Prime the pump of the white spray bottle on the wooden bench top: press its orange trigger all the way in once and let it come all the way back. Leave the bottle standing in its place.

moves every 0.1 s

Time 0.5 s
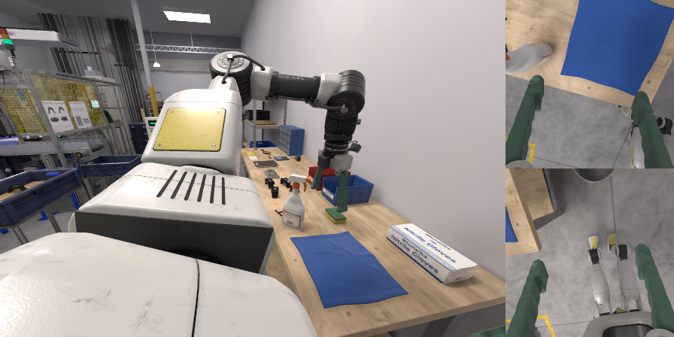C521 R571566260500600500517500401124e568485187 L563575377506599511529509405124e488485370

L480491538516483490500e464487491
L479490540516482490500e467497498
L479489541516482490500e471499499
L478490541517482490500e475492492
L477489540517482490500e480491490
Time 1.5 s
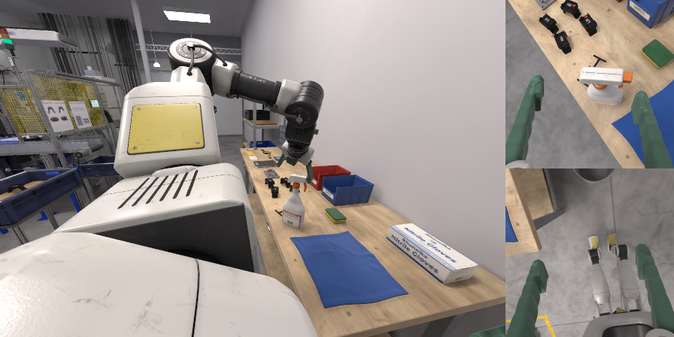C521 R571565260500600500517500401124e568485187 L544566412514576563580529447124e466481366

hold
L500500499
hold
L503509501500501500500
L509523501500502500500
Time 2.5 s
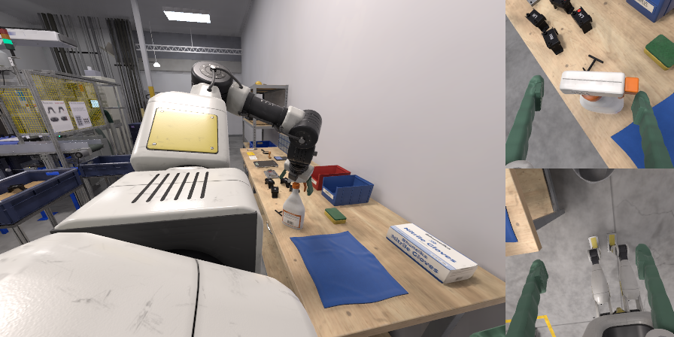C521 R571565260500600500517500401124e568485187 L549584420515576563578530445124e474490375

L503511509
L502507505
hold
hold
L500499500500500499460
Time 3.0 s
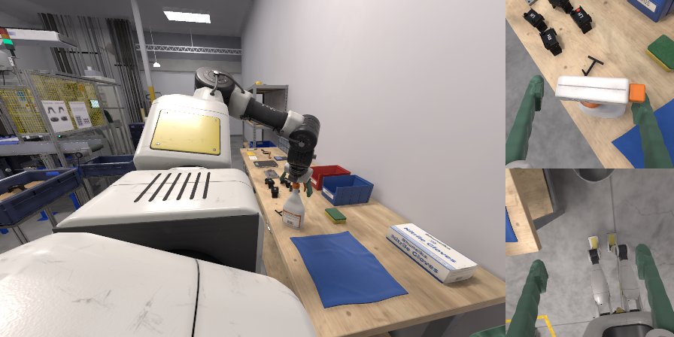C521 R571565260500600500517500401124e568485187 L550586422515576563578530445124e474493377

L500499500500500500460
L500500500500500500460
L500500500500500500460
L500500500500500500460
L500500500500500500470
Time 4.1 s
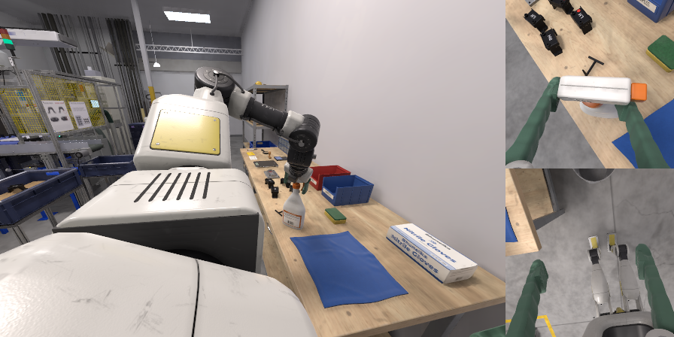C521 R571565260500600500517500401124e568485187 L550586422516576563578530445081e474492377

hold
hold
hold
hold
L499497498500500500511
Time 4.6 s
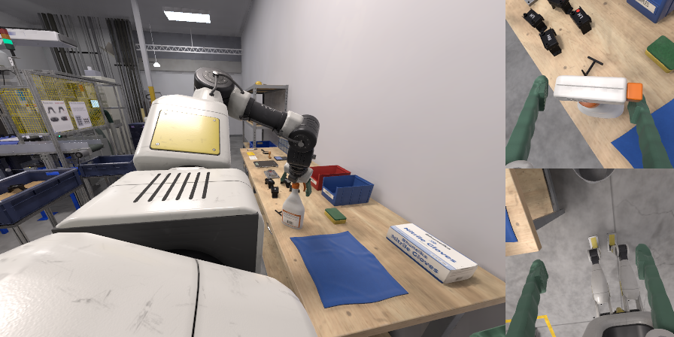C521 R571565260500600500517500401124e568485187 L550586422516576563578529445116e474493377

L499490492
L498482486
L496473478e496478483
L494466473
L494463473
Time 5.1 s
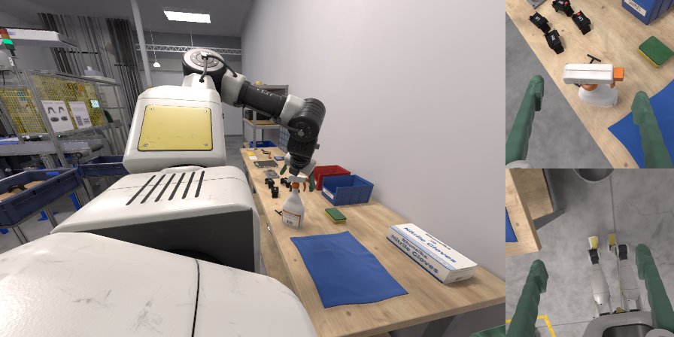C521 R571565260500600500517500401124e568485188 L548573411516576563578529445124e471484370

L494462476
L495462477
L496463478
L497470483
L498478490
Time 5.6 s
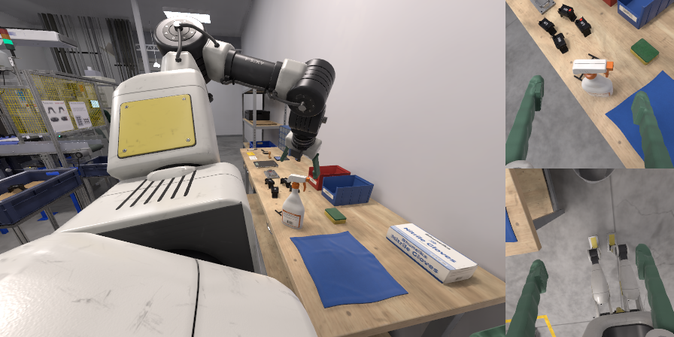C521 R571565260500600500517500401124e568485188 L545554401516576563578529445124e465474359

L499489496
hold
hold
hold
hold
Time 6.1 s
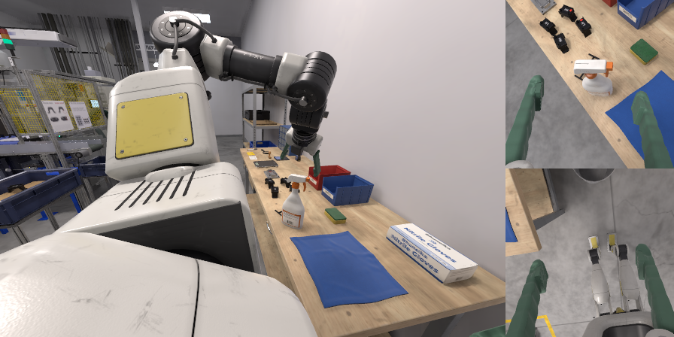C521 R571565260500600500517500401124e568485187 L545553400516576563578529445124e465473357

hold
hold
hold
hold
hold
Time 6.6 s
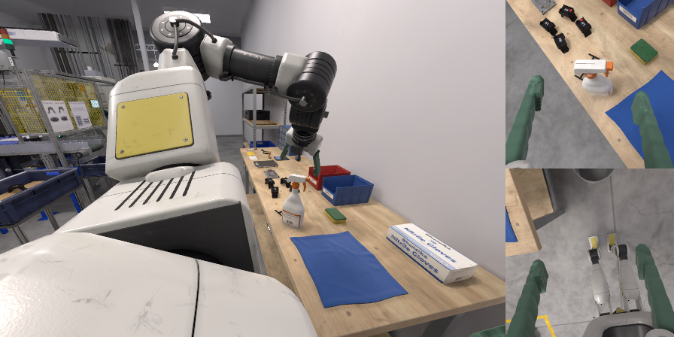C521 R571565260500600500517500401124e568485187 L545553400516576563578529445124e465473357

hold
hold
hold
hold
hold
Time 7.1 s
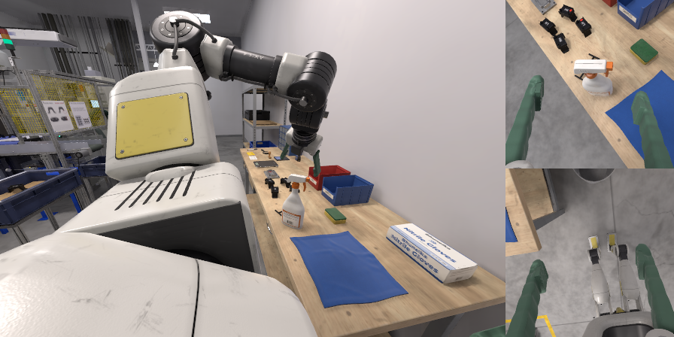C521 R571565260500600500517500401124e568485187 L545553400516576563578529445124e465473357

done
